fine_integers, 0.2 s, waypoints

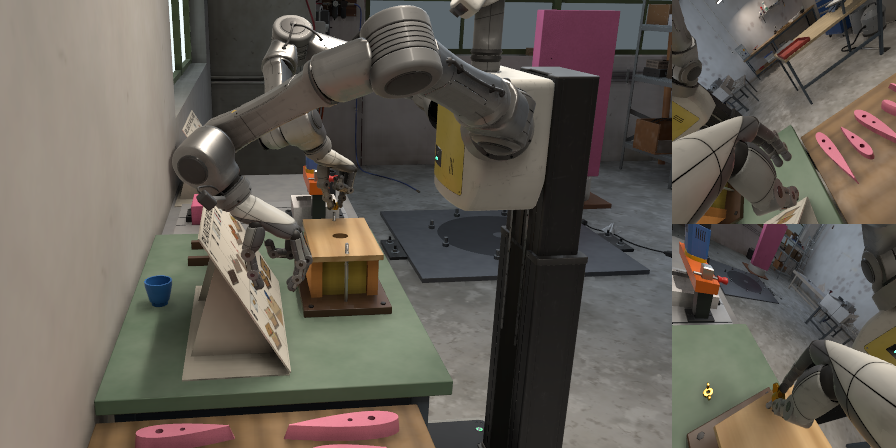R 361 -125 976, 0 0 -100, -85 -52 0, 3, tips 17 39 134, 17 66 136, 7 49 68, -12 46 60. L 526 411 1003, 0 0 -100, 100 3 0, 36, tips 14 -25 134, 25 -77 136, 7 -77 135, -11 -44 71. Base. Camera 564 1466 1448, -12 -94 -31, -99 13 1
36051,-12459,97562,27387,-15323,35,260,1660,3864,13394,1658,6591,13589,688,4898,6752,-1160,4630,5996,52563,41088,100302,-21882,-22532,-69,3627,1433,-2464,13387,2524,-7708,13582,699,-7715,13535,-1079,-4360,7140,0,0,0

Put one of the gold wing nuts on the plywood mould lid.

36037,-12411,97022,27398,-15389,-9,0,1862,5369,12891,1952,4973,12984,677,4866,6810,-1163,4633,5989,52623,41057,100280,-21879,-22526,-74,3698,1415,-2370,13387,2520,-7638,13585,701,-7721,13531,-1077,-4384,7099,7,4,0
